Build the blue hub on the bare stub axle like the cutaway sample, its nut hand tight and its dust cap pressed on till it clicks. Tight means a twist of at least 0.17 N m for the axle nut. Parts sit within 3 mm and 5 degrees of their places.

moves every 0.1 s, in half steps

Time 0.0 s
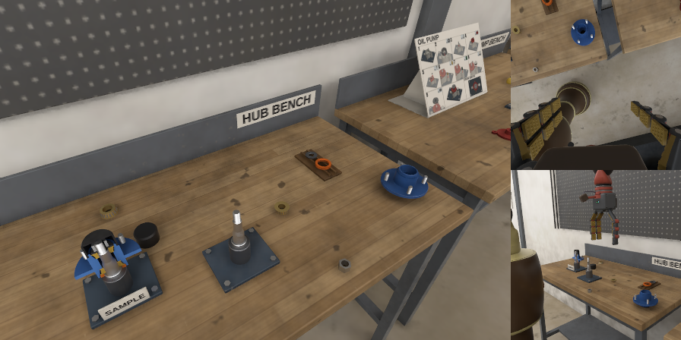C539 R632565354500600500595500530132e593434278

R499496497
B502504500
B507515500
B514529500
B519541500
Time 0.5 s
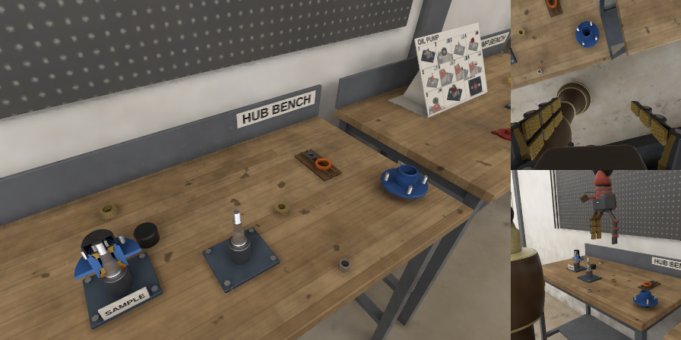C539 R627565355499600500595501530132e586434279

B522547501
B522548501
B520543500
B516533500
B509519500
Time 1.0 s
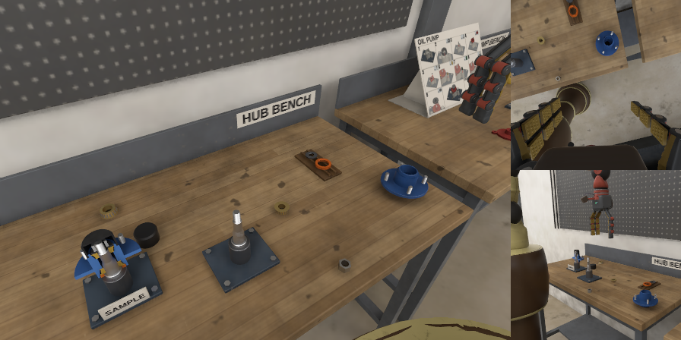C539 R597565358501600500595499531132e561434282

hold
hold
hold
hold
hold
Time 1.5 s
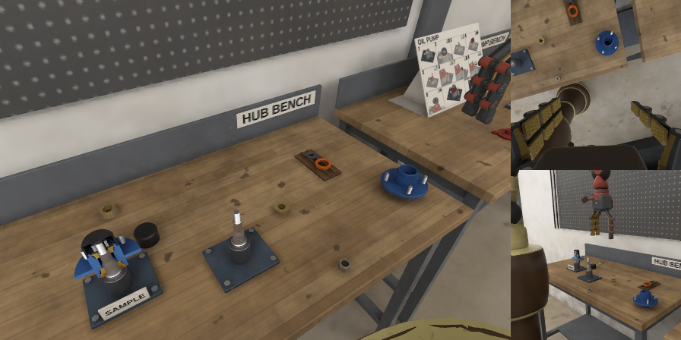C539 R599565358500600500595500530132e559434282

hold
hold
hold
R481502500500500500460
R455508505500500500460
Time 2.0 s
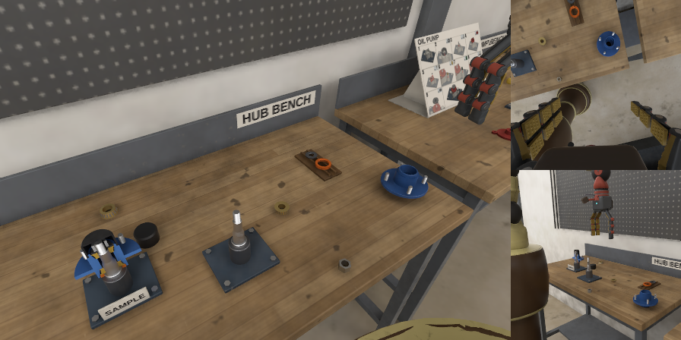C539 R597565358500600500595500530132e559434282

R427514506500500500460
R407516509
R396516511502500501460
R393518513502500501460
R397520516501500503460
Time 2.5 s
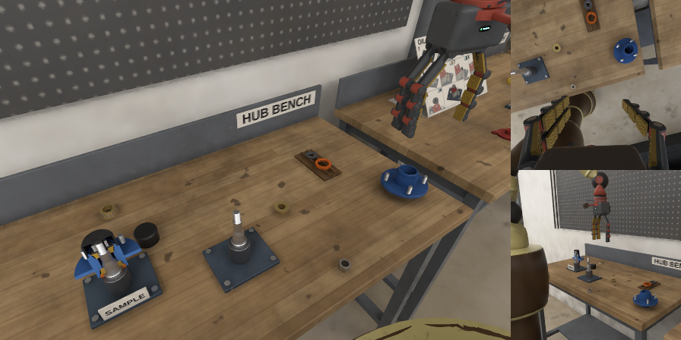C539 R572571362501600500595499530106e550434284

R397522516499498502460
R396524518501498503460
R395528515501500503460
R396530511501500503460
R396530509501500503460
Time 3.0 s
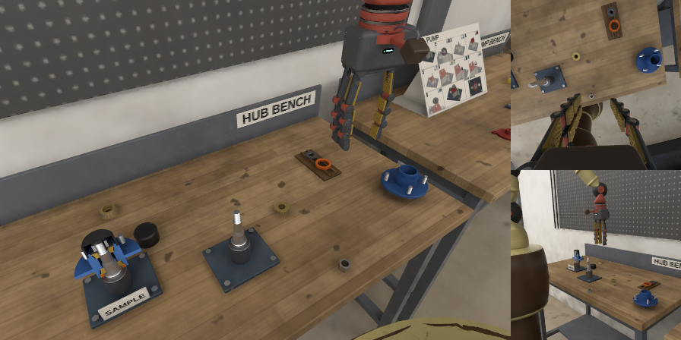C539 R541580367501600500595499531055e541437290

R396530509501500503461
R398532512
R397528516
R396526518
R395526520
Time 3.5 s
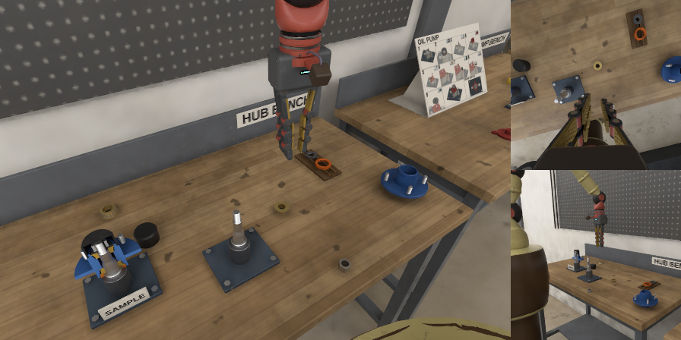C539 R512588371501600500595499530021e529442298

R397528520
R398528518
R399528514
R399528514
R401528515
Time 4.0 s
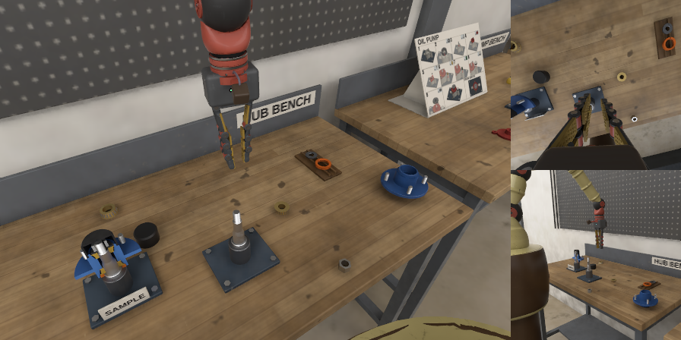C539 R487596375501600500595499530021e514451307

R399530514
R399532514
R399532514
R397532516
R397532516
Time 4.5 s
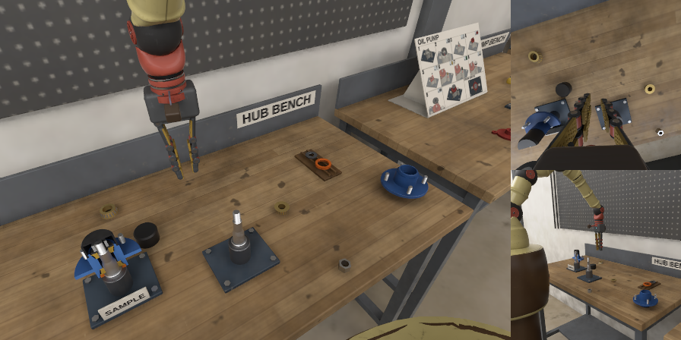C539 R455607379501600500595499531021e498463313

R398532516
R403532516
R403530516
R402532513
R399532514
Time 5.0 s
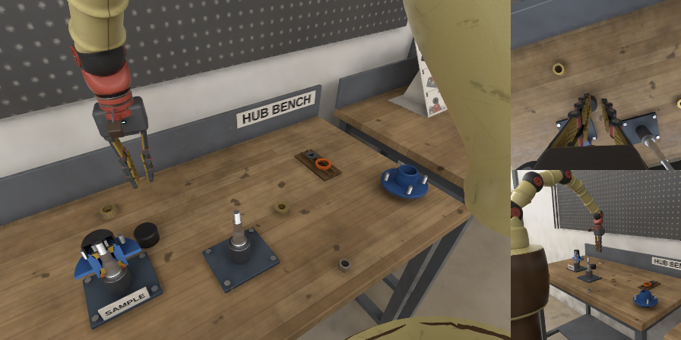C539 R430615383501600500595499531021e481479318

R403536516
R404538518
R406544519
R407548515
R416552514
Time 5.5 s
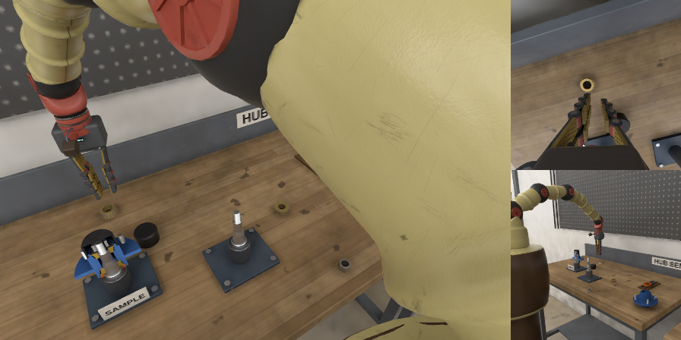C539 R400629387502600500595499531021e466503321

R427554513
R449550509
R471542506
R491528503
R500516500
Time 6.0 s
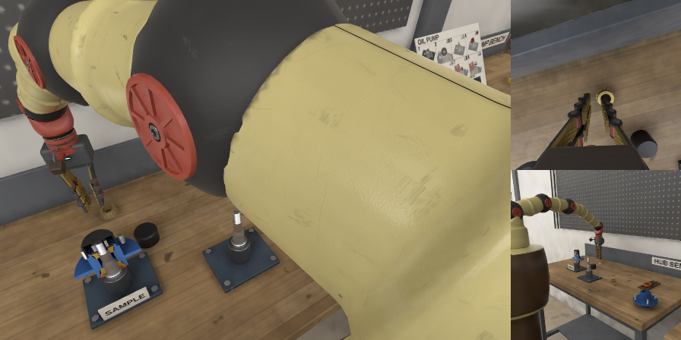C539 R389641389501600500595499531021e459526322

R504506499
R505500497
hold
hold
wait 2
R505494497
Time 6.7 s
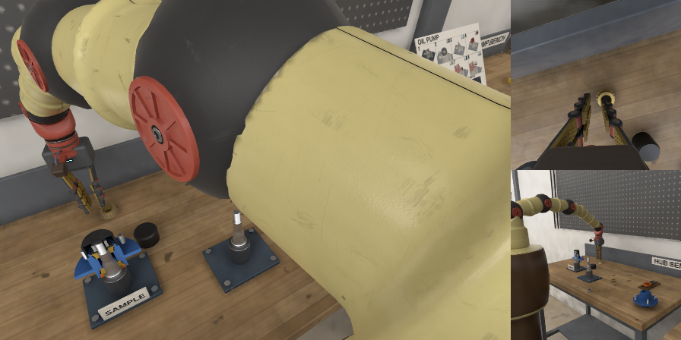C539 R389642389500600500595499531021e459527322

R508490496
R508490494
hold
hold
hold
hold
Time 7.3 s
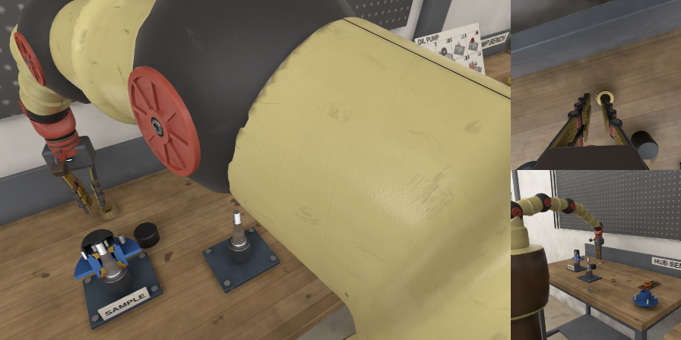C539 R390642389500600500595499531021e460526322

R505498497
R509502499
R511506499
R511506499
R509506499
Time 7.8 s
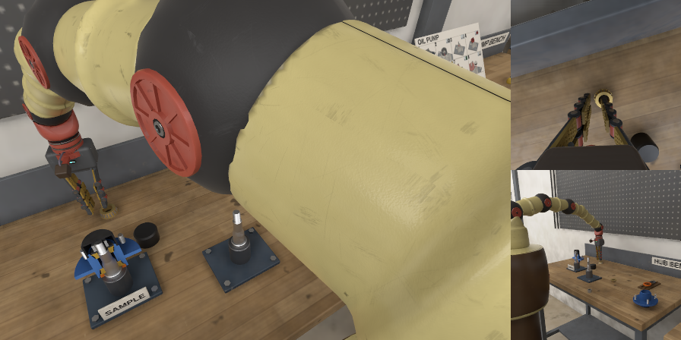C539 R391643389500600500595499531021e460526323

R507506498
R507508498
R505506497
R505506497
R503506497
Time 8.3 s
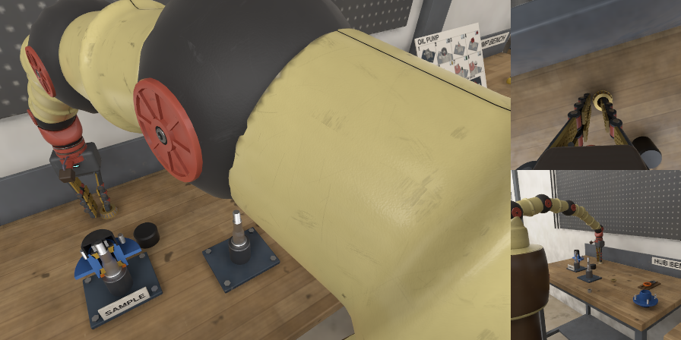C539 R391647390500600500595499531021e460529323

R503504497
hold
R505496497
R505496497500500500486
hold
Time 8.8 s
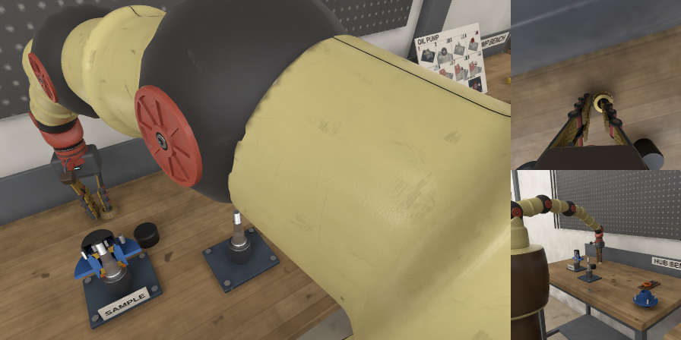C539 R391648390501600500595499531021e460530323

hold
hold
hold
hold
hold
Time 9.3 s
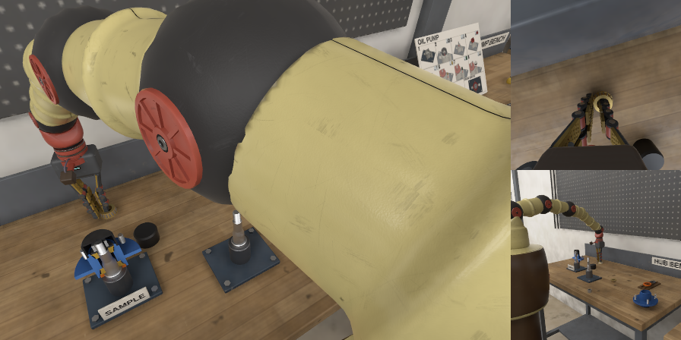C539 R391648390501600500595499531011e460530323

hold
hold
hold
R515476498
R529458503
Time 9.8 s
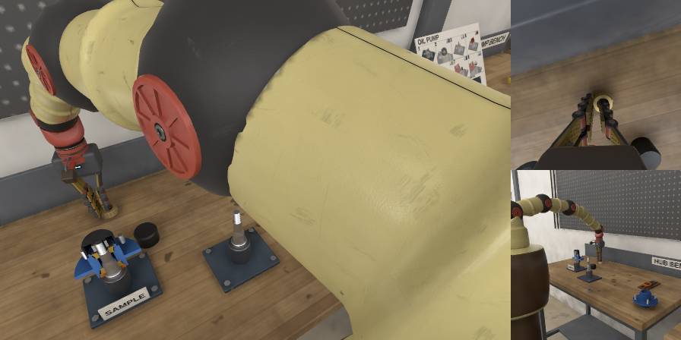C539 R393646390500600501595499531010e460528323

R554448515
R581452521
R599458525
R603464526
R605472527
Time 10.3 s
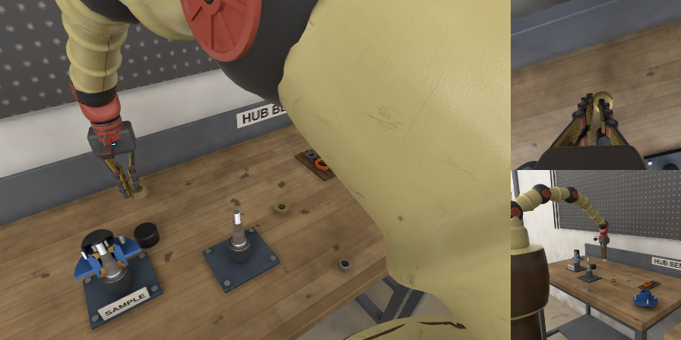C539 R416635397500600501595500531010e471508327

R603476526
R605478527
R606476529
R606480531
R605486533
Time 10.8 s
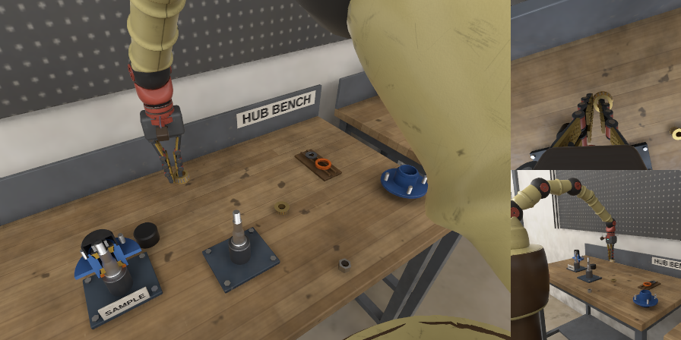C539 R444631406500600500595500531010e486496332

R606490531
R604488530500500500500
R604486529
R605484527
R605488525
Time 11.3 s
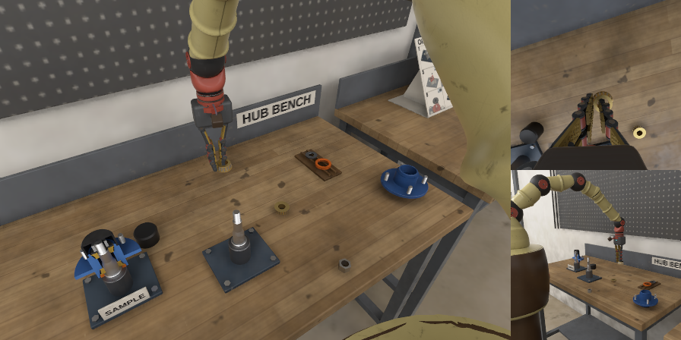C539 R472629414499600500595501531010e502491337

R607492527
R607492532
R609494532
R608494530
R604494529
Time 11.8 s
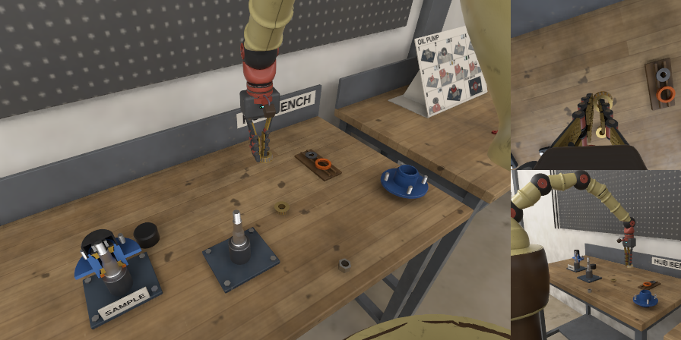C539 R501628423499600500595501531010e518491342

R604494530
R604498535
R604502537
R602506536
R599512531
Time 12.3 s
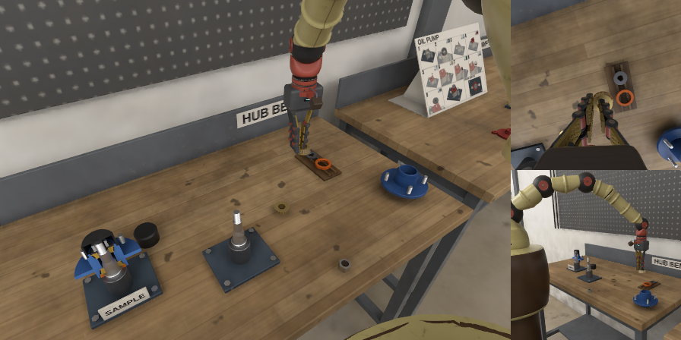C539 R529629434499600500595501531010e533497347

R593518525
R570520518
R543522509
R518520502
R505512497
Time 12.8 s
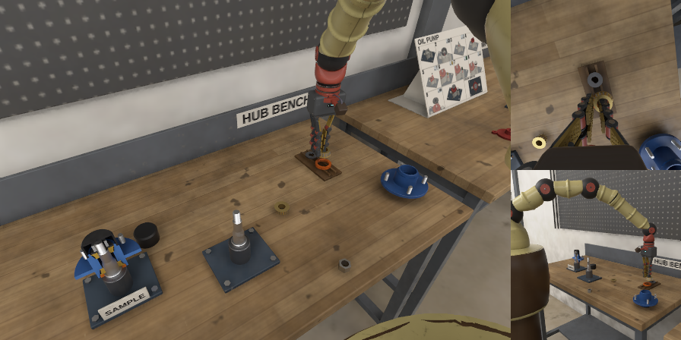C539 R543636438500600500595500531010e542505350

R499504497
hold
R499496497
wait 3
R497496497
R493496496
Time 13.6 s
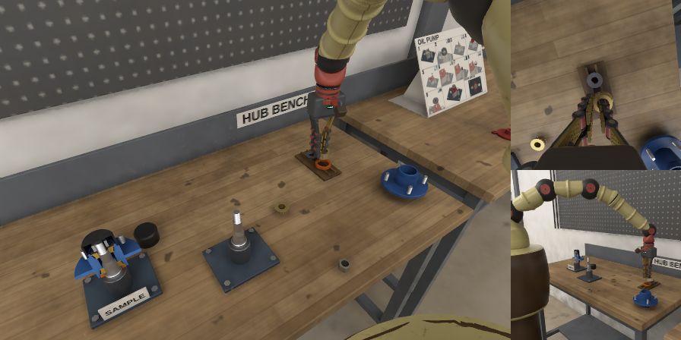C539 R543637438500600500595500531010e542506351

hold
hold
hold
R500502487
R500510479
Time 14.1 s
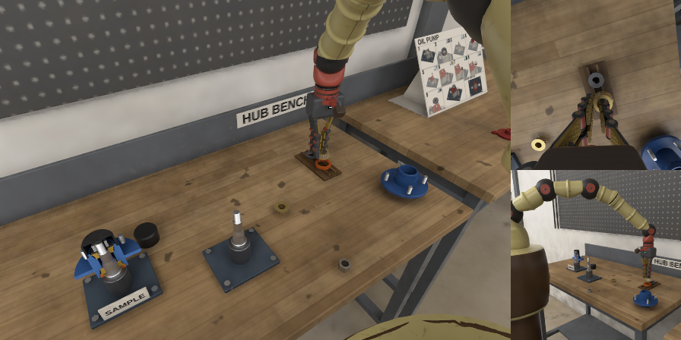C539 R543637437500600500595500531010e542506350

R500516479
R502516486
R500512492
R499508496500500500514
R497502497500500500508
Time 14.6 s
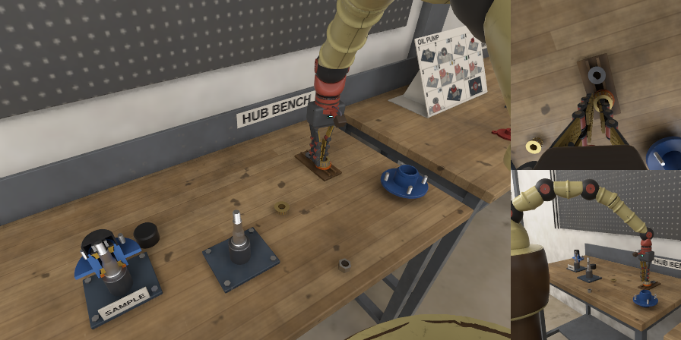C539 R543642434500600500595500531010e542507350

hold
hold
hold
hold
hold
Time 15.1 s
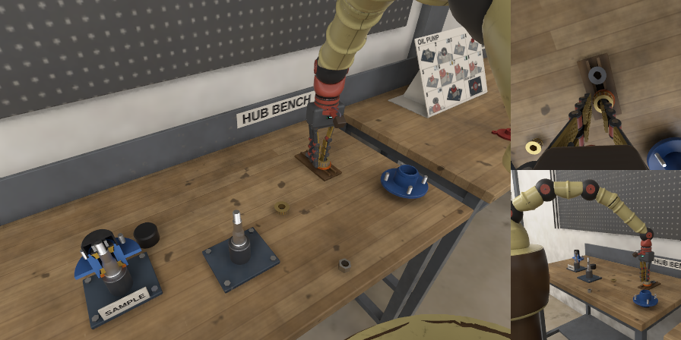C539 R543643434500600500595500531018e542507351

hold
hold
hold
R499486497
R500478500
R504476501
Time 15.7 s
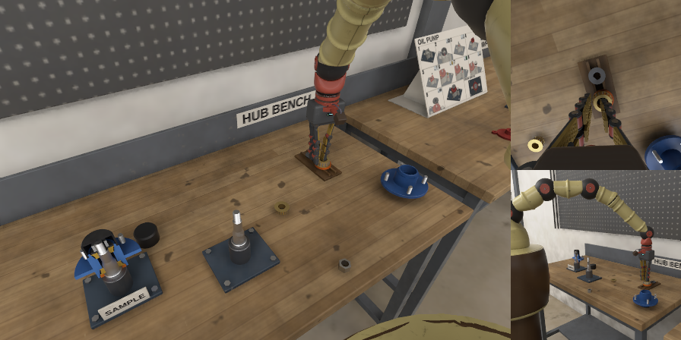C539 R543640435500600500595500531018e542506350

R509484499500500500534
R512488502
R516492503500500500540
R510496501501500498540
R503498499501500498540
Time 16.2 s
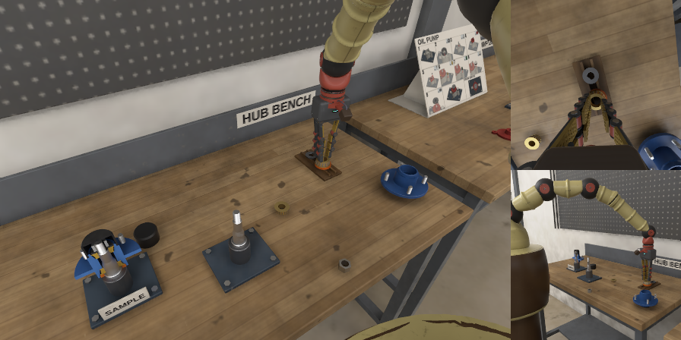C539 R547639436500600500595500531023e544505350

R497496497500500500540
hold
R499496496
hold
hold
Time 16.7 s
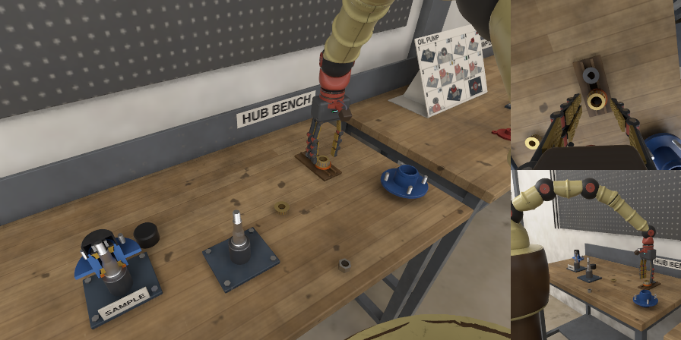C539 R546639435500600500595500531060e544506350

R499498497
R499508497
R499518496
R499524496
R501520496
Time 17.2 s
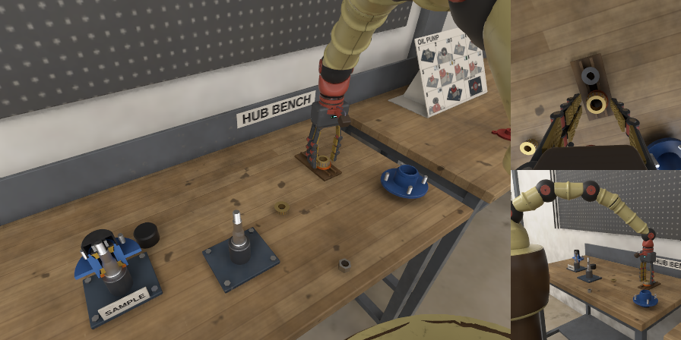C539 R546643435500600500595500531060e544509351

R501514496
R499508496
hold
hold
R499496497500500500476
R499496497
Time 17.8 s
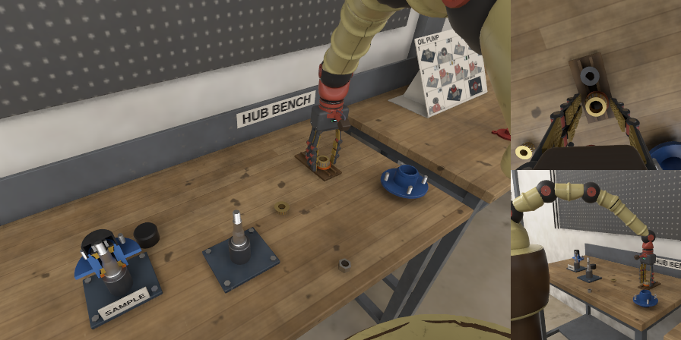C539 R547646435500600500595500531060e544511352

hold
hold
hold
hold
hold
